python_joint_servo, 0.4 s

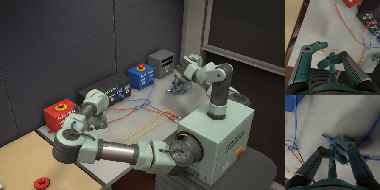R joints 97 15 115 62 70 96 -143, 600 -509 21, 41 28 -87, -71 -49 -50, 18, tips 0 28 103, 13 2 150, -9 4 149. L joints 117 53 -107 120 107 -73 -120, 515 195 166, 44 -24 -87, 75 -43 50, 33, tips 0 -29 102, 20 -11 147, -19 -11 147. Torso joints 277. Base. Camera -403 878 1027, 57 -63 -53, -73 -68 1
right.servo_j([1.700, 0.254, 2.014, 1.076, 1.221, 1.679, -2.490])
right.gripper.move(0.018)
right.move_thumb(0.000, 0.028, 0.103)
right.move_index(0.013, 0.002, 0.150)
right.move_middle(-0.009, 0.004, 0.149)
left.servo_j([2.043, 0.925, -1.876, 2.101, 1.870, -1.273, -2.093])
left.gripper.move(0.033)
left.move_thumb(0.000, -0.029, 0.102)
left.move_index(0.020, -0.011, 0.147)
left.move_middle(-0.019, -0.011, 0.147)
torso.move(0.277)
base.move(0.000, 0.000, 0.000)

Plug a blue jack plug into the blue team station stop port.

right.servo_j([1.699, 0.255, 2.014, 1.073, 1.221, 1.679, -2.488])
right.gripper.move(0.002)
right.move_thumb(0.000, 0.028, 0.102)
right.move_index(0.002, 0.004, 0.145)
right.move_middle(-0.004, 0.001, 0.144)
left.servo_j([2.043, 0.924, -1.876, 2.100, 1.870, -1.273, -2.093])
left.move_middle(-0.020, -0.012, 0.147)
